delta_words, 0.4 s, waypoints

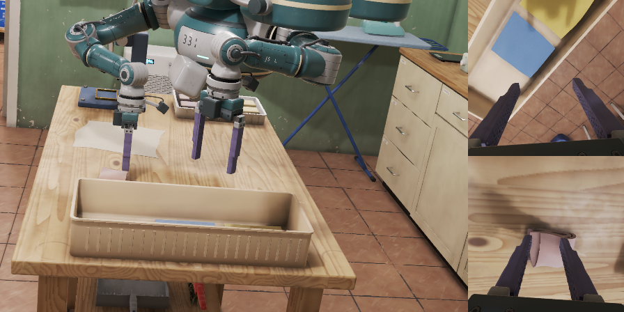R -181 703 1718, 1 99 -11, 11 -11 -99, 42. L 31 526 1360, 0 100 0, 80 0 -60, 80. Camera 752, 5 35 93, 99 -14 0

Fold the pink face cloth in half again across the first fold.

R down 26 away 2 tipaway 0 close 5 L right 0
